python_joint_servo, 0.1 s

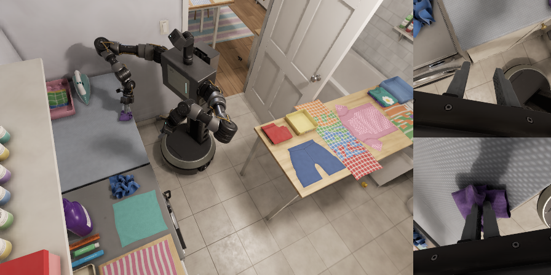R joints 102 45 -118 139 -53 -36 55, 453 -211 877, 45 25 -85, -75 -42 -52, 6. L joints 117 53 -88 134 -71 8 122, 466 220 1070, 35 -35 -87, -80 -59 -9, 38. Torso joints 678. Base. Camera 924 897 2238, -45 -34 -83, -70 71 9
right.servo_j([1.780, 0.777, -2.058, 2.432, -0.931, -0.625, 0.965])
right.gripper.move(0.006)
left.servo_j([2.035, 0.924, -1.542, 2.333, -1.243, 0.145, 2.137])
left.gripper.move(0.038)
torso.move(0.678)
base.move(0.000, 0.000, 0.000)

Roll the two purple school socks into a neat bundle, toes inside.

right.servo_j([1.774, 0.800, -2.046, 2.421, -0.915, -0.602, 0.903])
right.gripper.move(0.005)
left.servo_j([2.036, 0.922, -1.542, 2.334, -1.243, 0.145, 2.139])
